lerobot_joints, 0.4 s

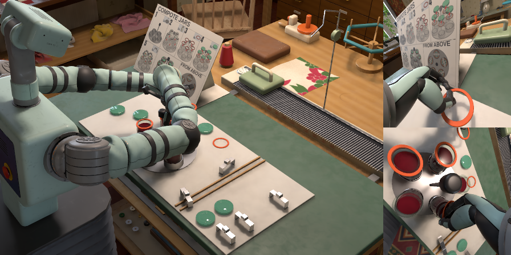R joints 79 17 -61 73 119 -138 109, 458 -8 132, -62 -27 -74, 77 -1 -64, 0, tips 13 33 104, 17 45 105, 4 47 106. L joints 66 27 -57 50 43 -73 131, 708 197 47, 35 -24 -91, -57 -82 -1, 0, tips 15 -30 91, 17 -43 92, 6 -37 56. Torso joints 259. Base. Camera -345 -1130 1195, 50 62 -60, 77 -63 -1
{"right_j1.pos": 79.2, "right_j2.pos": 17.1, "right_j3.pos": -61.2, "right_j4.pos": 72.7, "right_j5.pos": 119.4, "right_j6.pos": -137.7, "right_j7.pos": 109.1, "right_grip.pos": 0, "right_thumb_x.pos": 13.2, "right_thumb_y.pos": 33.0, "right_thumb_z.pos": 104.1, "right_index_x.pos": 17.4, "right_index_y.pos": 44.6, "right_index_z.pos": 105.2, "right_middle_x.pos": 3.8, "right_middle_y.pos": 46.6, "right_middle_z.pos": 105.6, "left_j1.pos": 66.1, "left_j2.pos": 26.9, "left_j3.pos": -57.3, "left_j4.pos": 50.5, "left_j5.pos": 43.0, "left_j6.pos": -72.6, "left_j7.pos": 131.0, "left_grip.pos": 0, "left_thumb_x.pos": 15.1, "left_thumb_y.pos": -29.7, "left_thumb_z.pos": 90.7, "left_index_x.pos": 16.6, "left_index_y.pos": -43.3, "left_index_z.pos": 91.8, "left_middle_x.pos": 5.5, "left_middle_y.pos": -37.3, "left_middle_z.pos": 55.6, "t1.pos": 259.4, "forward.pos": 0.0, "left.pos": 0.0, "turn_left.pos": 0.0}

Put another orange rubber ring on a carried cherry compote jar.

{"right_j1.pos": 79.3, "right_j2.pos": 17.3, "right_j3.pos": -62.0, "right_j4.pos": 74.1, "right_j5.pos": 119.6, "right_j6.pos": -137.6, "right_j7.pos": 110.5, "right_grip.pos": 0, "right_thumb_x.pos": 13.7, "right_thumb_y.pos": 43.8, "right_thumb_z.pos": 100.2, "right_index_x.pos": 17.7, "right_index_y.pos": 39.0, "right_index_z.pos": 103.0, "right_middle_x.pos": 3.2, "right_middle_y.pos": 43.0, "right_middle_z.pos": 103.7, "left_j1.pos": 66.1, "left_j2.pos": 26.9, "left_j3.pos": -57.3, "left_j4.pos": 50.5, "left_j5.pos": 43.0, "left_j6.pos": -72.6, "left_j7.pos": 131.0, "left_grip.pos": 0, "left_thumb_x.pos": 15.2, "left_thumb_y.pos": -32.9, "left_thumb_z.pos": 89.3, "left_index_x.pos": 16.9, "left_index_y.pos": -40.6, "left_index_z.pos": 90.4, "left_middle_x.pos": 5.5, "left_middle_y.pos": -37.4, "left_middle_z.pos": 55.6, "t1.pos": 259.4, "forward.pos": 0.2, "left.pos": -0.2, "turn_left.pos": 0.0}
